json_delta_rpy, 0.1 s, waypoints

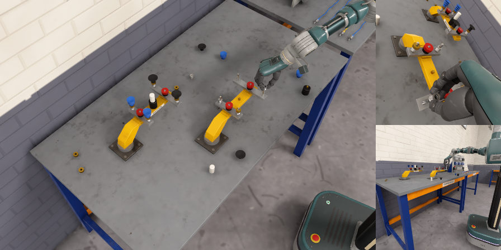R 577 -29 1029, 1 5 -100, 86 51 4, 6, tips 14 36 125, 24 58 126, 6 57 125, -10 43 56, -22 42 51. Base. Camera 361 972 2155, 29 -50 -82, -88 -48 -2

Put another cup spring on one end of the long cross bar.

{"arm": {"position": {"x": 0.3, "y": -0.1, "z": -0.9}, "rotation": {"roll": -0.8, "pitch": 0.2, "yaw": 0.0}, "grip": 0.00, "thumb": {"thumb_x": 1.5, "thumb_y": 11.6, "thumb_z": -4.2}, "index": {"index_x": -1.1, "index_y": -6.3, "index_z": -2.2}, "middle": {"middle_x": -0.1, "middle_y": -4.9, "middle_z": -2.1}, "ring": {"ring_x": 0.2, "ring_y": -0.1, "ring_z": -0.2}, "little": {"little_x": 0.7, "little_y": -0.9, "little_z": 0.7}}}
